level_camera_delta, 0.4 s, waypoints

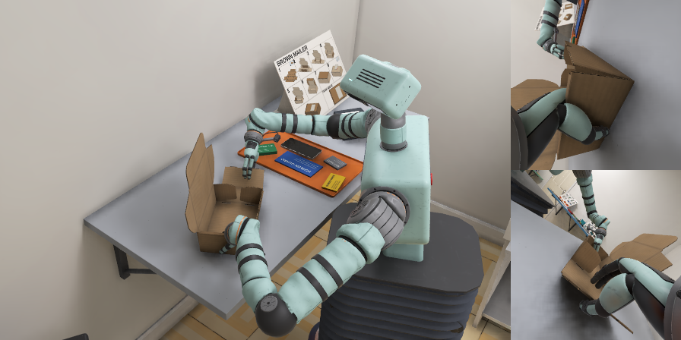R -15 1060 1439, -10 91 -41, -23 -42 -88, 33, tips 13 16 104, 17 62 106, 4 62 105. L -90 1081 1108, -49 87 5, -9 1 -100, 4, tips 11 -24 104, 15 -40 104, 3 -41 104. Base. Camera 1098, 0 59 81, 100 0 0

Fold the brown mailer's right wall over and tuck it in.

R508474465512500497499t500500500i500500500m500500500 L499503500500500501496t500481493i502511496m501505497 B500500500
